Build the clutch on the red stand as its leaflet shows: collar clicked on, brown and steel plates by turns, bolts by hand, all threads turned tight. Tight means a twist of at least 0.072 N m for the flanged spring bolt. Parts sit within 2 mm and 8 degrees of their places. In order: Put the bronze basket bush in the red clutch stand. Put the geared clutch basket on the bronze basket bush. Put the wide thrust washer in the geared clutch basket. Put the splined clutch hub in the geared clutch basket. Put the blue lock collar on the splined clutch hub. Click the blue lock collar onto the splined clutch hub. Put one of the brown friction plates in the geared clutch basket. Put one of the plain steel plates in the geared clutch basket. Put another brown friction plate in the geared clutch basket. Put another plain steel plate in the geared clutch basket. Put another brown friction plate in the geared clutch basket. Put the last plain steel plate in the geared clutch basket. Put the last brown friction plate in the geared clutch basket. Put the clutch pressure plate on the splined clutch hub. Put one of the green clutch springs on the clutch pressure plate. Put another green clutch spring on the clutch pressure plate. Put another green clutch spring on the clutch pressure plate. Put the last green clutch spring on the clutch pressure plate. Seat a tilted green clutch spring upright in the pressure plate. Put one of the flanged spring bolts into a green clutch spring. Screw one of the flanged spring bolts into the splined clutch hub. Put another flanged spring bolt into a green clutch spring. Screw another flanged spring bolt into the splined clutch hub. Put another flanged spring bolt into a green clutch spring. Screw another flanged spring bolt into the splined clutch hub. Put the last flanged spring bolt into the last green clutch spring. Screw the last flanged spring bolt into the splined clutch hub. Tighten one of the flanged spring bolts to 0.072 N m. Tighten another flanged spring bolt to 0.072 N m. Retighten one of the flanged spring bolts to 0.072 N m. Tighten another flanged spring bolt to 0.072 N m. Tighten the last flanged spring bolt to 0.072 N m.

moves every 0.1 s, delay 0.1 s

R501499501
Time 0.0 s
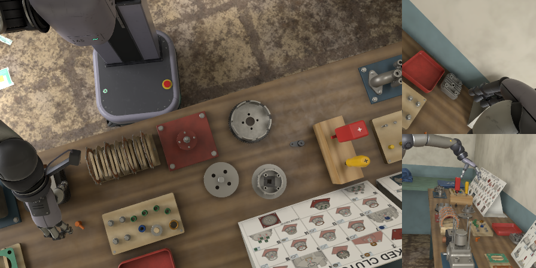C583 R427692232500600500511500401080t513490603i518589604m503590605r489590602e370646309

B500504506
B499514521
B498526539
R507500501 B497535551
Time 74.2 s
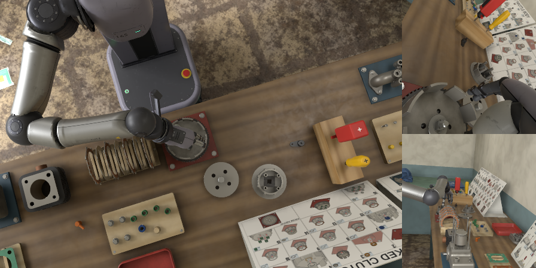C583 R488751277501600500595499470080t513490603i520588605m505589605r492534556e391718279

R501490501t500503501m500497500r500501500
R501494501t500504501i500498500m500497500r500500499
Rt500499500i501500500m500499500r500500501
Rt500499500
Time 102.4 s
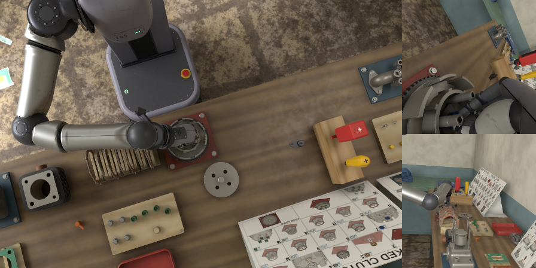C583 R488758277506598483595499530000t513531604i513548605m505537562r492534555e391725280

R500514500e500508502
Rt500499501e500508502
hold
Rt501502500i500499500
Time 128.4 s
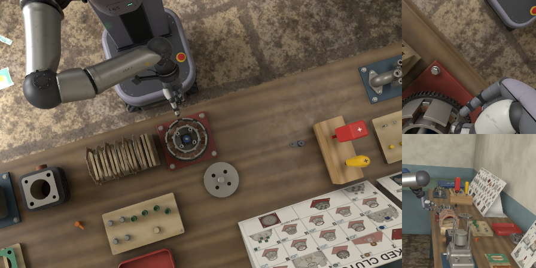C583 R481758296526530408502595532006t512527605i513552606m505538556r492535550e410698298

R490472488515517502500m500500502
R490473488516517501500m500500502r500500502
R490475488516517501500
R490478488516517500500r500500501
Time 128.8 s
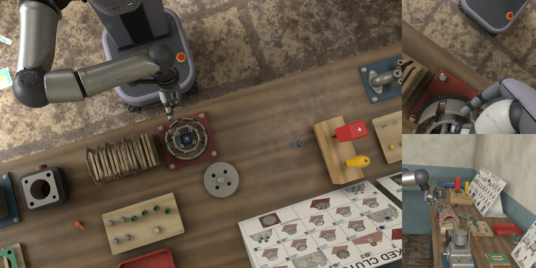C583 R477749292507547412508588548006t512527605i513553606m505537560r492534555e406695298

R490481487515517500500m500500501e492500500
R490484487515517499500m500500501e491504499
R490489487515517498500
R490492487515517497500
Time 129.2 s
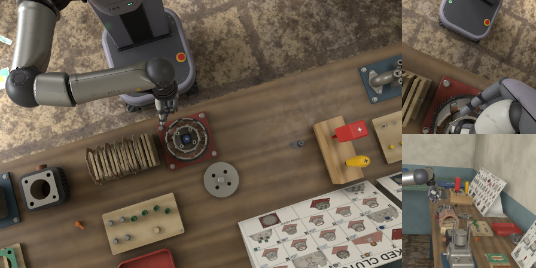C583 R472744287490563423519577560005t512527605i513553606m506537561r492534555e403694298

R490495487515518497500m500499501
R489497487515517496500
R489498487514517495500
R489498486513517494500
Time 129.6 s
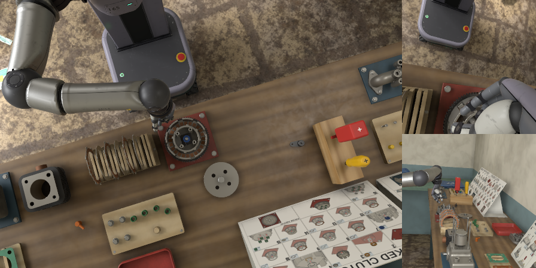C583 R468743283479576439535564568005t512527605i513553606m506536562r492534555e400696298

R489499486513517493500
R489499486513518492500e484511500
R488498487513518492500e484512500
R488498487512517491500
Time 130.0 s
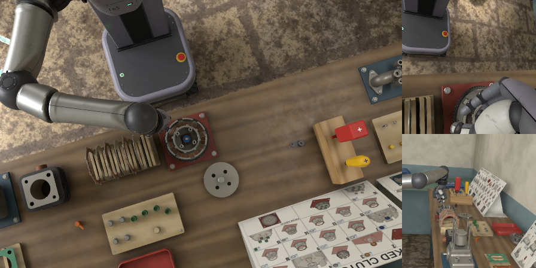C583 R464743279474587457555549568005t512527605i513553606m506536562r492534555e395698298

R488498487511517490500
R488498487511517489500
R487497487510517489500
R487497487510517489500
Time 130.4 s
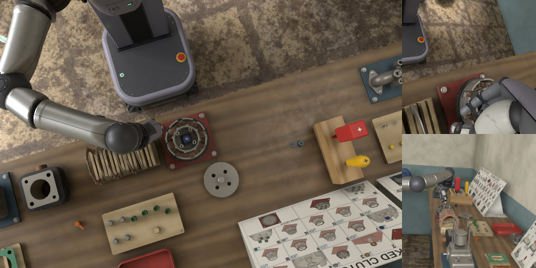C583 R460742274478594475573533560005t512527605i513553606m506536562r492534555e389702298

R488497488509517488500
R488497488509518488500
R487497488509518488500
R487497488508518488500e477512508
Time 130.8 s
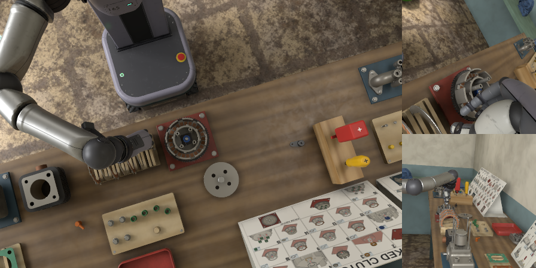C583 R456742270488599490587515546005t512527605i513553606m506536562r492534555e382705300

R488497489508516488500
R492498492505511491500
R496498496
hold
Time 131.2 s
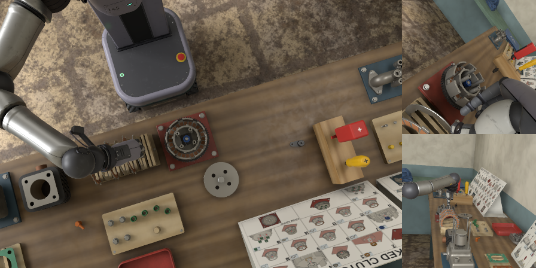C583 R453741267500600500595500531005t512527605i513553606m506536562r492534555e375708302

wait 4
R501500502
hold
hold
hold
R501509500502500501500
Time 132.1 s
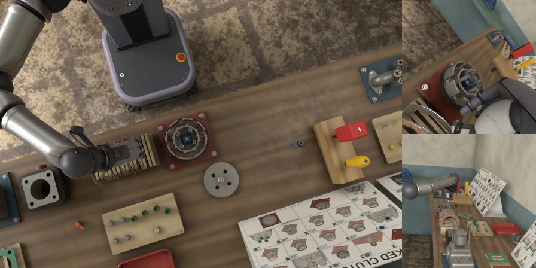C583 R453741267500600500595500531005t512527605i513553606m506536562r492534555e374708302

R501519498503500502500
R502525498
R501523499501500502500
R501515501
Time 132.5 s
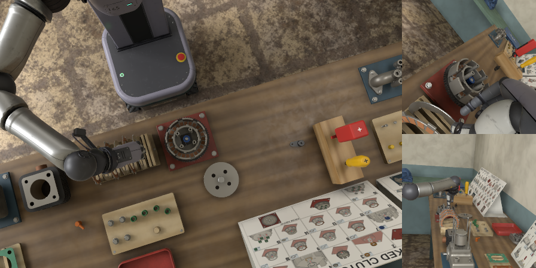C583 R453746266499600502595501531005t512527605i513553606m506536562r492534555e375710302

hold
hold
Rt501505500i501494500
Rt500506500i501493500
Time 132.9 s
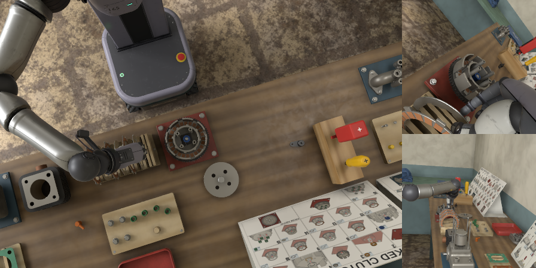C583 R453750266498600502595501531005t512527605i513553606m506536562r492534555e375711301

Ri501492500
Rt500506500i501493499
Rt500505500
Rt501504498i501494498
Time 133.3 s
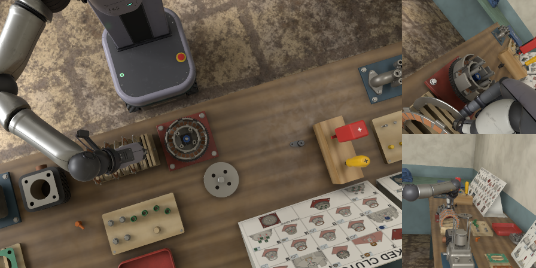C583 R453750266498600502595501531000t512532605i514545606m506536562r492534555e375711301

Rt501507497i502491497m500500498r500500498
Rm500500497
Rt500509497i501491497r500500497
Rm500500497
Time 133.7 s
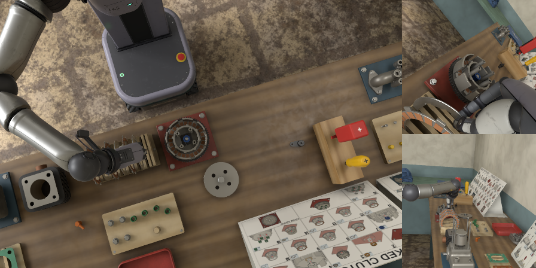C583 R453750266498600502595501531000t513533604i515543606m506536561r492534554e375711301

Rm500500497r500500498
R500494501
R500486501t501509497i501493497m500500497r500500498
R501472501e501492500
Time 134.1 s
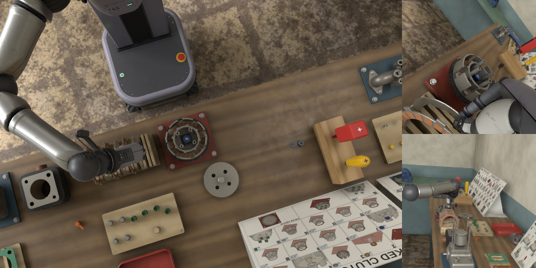C583 R453750266498600502595501531000t512533605i514543605m506536557r492534552e375711302

R501457501e504486499
R501448501m500501498r500501498e507482498
R501447501
R503454503499497502500
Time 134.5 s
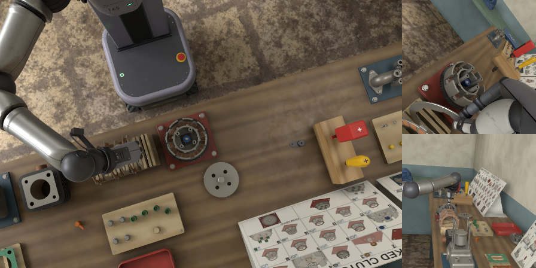C583 R453738266498600502595501531000t512532605i514541605m506537555r492534550e376707301

R507466506496491507500
R512475508493487512500
R514480510492484514500
R514482510491484515500
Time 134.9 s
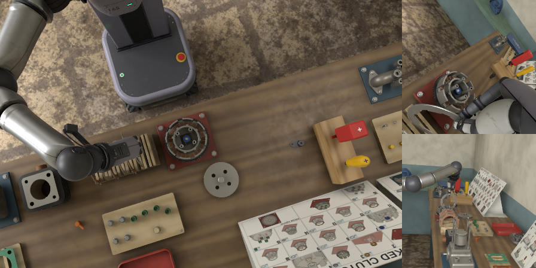C583 R454725267491600498592509538000t512532605i514541605m506537554r492535549e382699300

R514483511491484515500
R513485511490484515500
R514486511490484514500t503510497i501495498r500501499e528485500
R514488511489484514500
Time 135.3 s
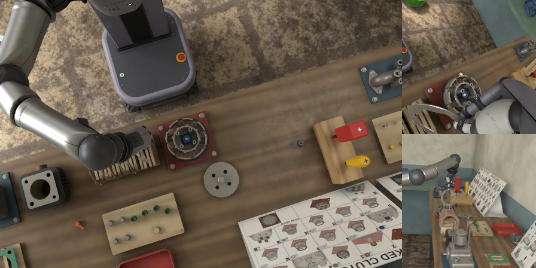C583 R458719270476596484580529553000t512532605i514541605m506537554r492535549e392692300

R514489511489483513500e524482504
R513491511489483513500e521478507
R513493511488484512500e518475510
R512496511487484511500e515477510
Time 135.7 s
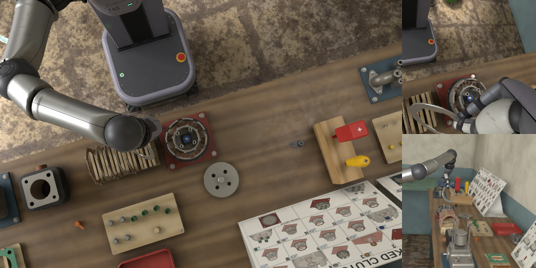C583 R462715273467588466562548562000t513532605i514541605m506537554r492536548e401686301

R512498511487484511500
R512500511486484510500
R512501511486484509500
R511501511485483508500
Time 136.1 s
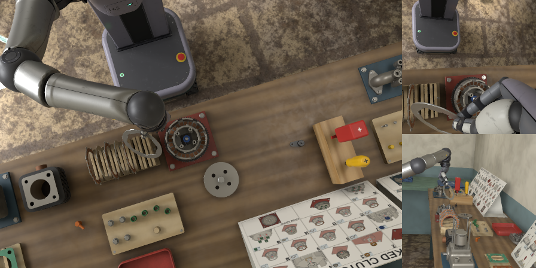C583 R466714276464577447543564563000t513532605i514541605m506537554r492536548e406679304

R511501511485483508500
R511501511484484507500
R511501511484484506500
R511502511484484505500i500496499e503494503
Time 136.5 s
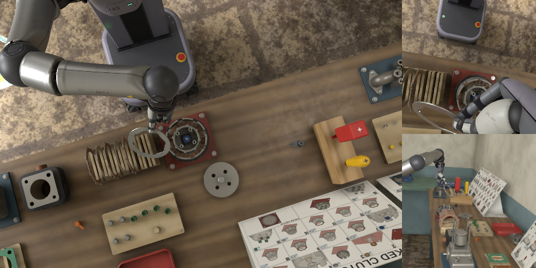C583 R470714278470562427524579557000t513532605i514541605m506537554r492536548e408676306

R510503511484484505500e502495503
R510507511484484504500e501497502
R510513510483484503500
R510519510483483502500
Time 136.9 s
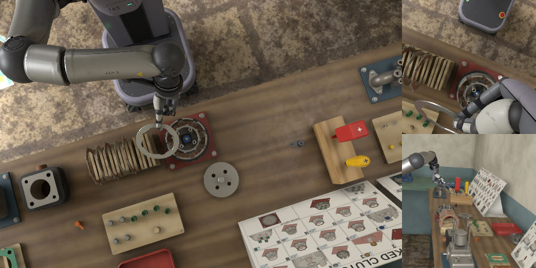C583 R474715281483545412510589544000t513533605i514543605m506537554r492536548e409674307

R510525510483483501500
R510532509483484501500e504505497
R509539509483484500500e508509495
R510545509483484499500e511512494
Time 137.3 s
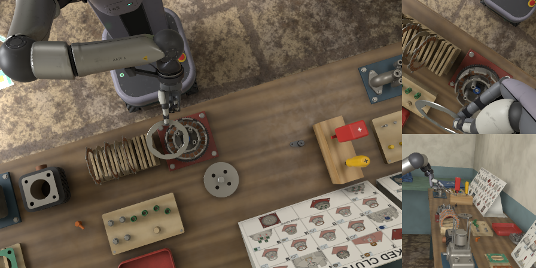C583 R478722284501525403501597525000t513533605i514543605m506537554r492536548e410674308

R509549509484483498500e515516494
R509551509484483498500e520519494
R509551509484483498500e524523494
R508542508486486498500e523521495
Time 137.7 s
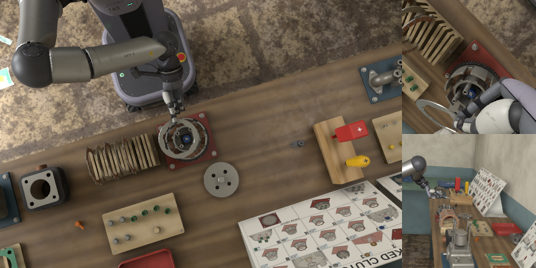C583 R482738287520505402500600505000t513533605i514543605m506537554r492536548e415679305

R505525505
R502510503
hold
hold
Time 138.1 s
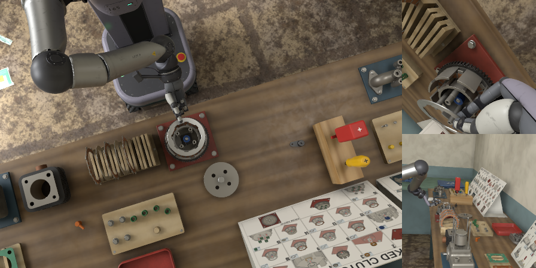C583 R484749289531493405502600493000t513533605i514543605m506537554r492536548e420684304

hold
R502501500501502494500
R502504499501504488500
R502508499502505487500
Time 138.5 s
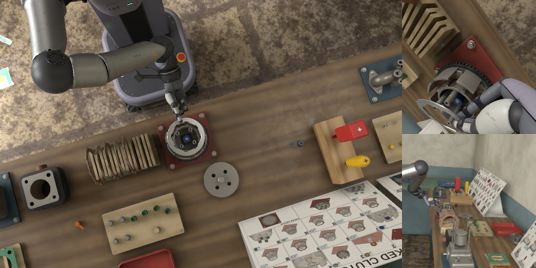C583 R484749289531493405504600494000t513533605i514543605m506537554r492536548e420685304

R501511499502504491500
R501512499502502495500
R501513500502500499500
R501511500502500500500
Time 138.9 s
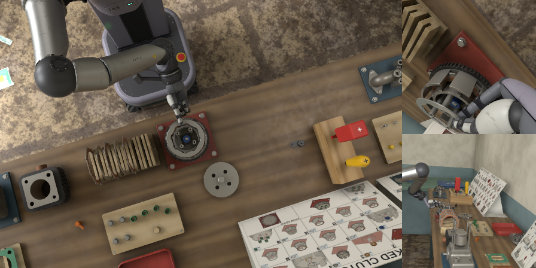C583 R484752288525492404516599496000t513533605i514543605m506537554r492536548e421688303

R500509501e501508498
R500506501
R499504503501500500500
R499504503504500501500
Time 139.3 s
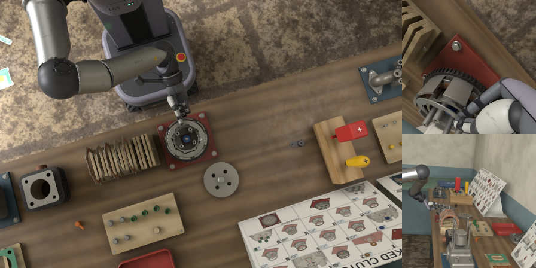C583 R484756288525494403516599498000t513533605i514543605m506537554r492536548e421691302

R500505502508500503500
R500504501513500504500
R500502500517500505500
R500499500520500505500e481496497
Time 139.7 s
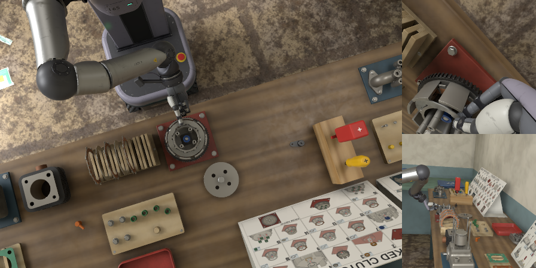C583 R484758288525502403513599505000t513533605i514543605m506537554r492536548e420691302

R501498501520500506500t501508498i501495499
R501498501515500504500t500502499i500499499
Rt500499500i500501500
Rt500497500i500501500
